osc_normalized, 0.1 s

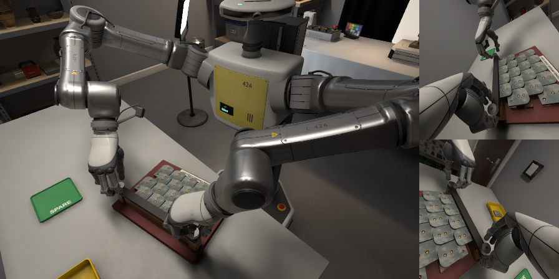R 606 -67 89, 0 0 -100, 80 61 0, 33, tips 15 26 134, 26 75 136, 7 75 135, -11 43 71. L 584 188 89, 0 0 -100, -50 87 0, 32, tips 15 -27 134, 26 -75 135, 7 -76 135, -11 -43 72. Base. Camera 772 408 589, -58 -50 -64, -63 78 -4

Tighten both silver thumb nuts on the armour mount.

[0.000, 0.000, -0.011, 0.000, 0.000, 0.000, 0.41, 0.000, -0.006, 0.000, 0.000, 0.000, 0.000, 0.000, 0.000, 0.000, 0.000, 0.000, 0.000, 0.001, -0.001, -0.014, 0.000, 0.000, 0.000, 0.38, 0.002, 0.007, 0.000, 0.000, 0.000, 0.000, 0.000, 0.000, 0.000, 0.000, 0.000, 0.000, 0.000, 0.000, 0.000]
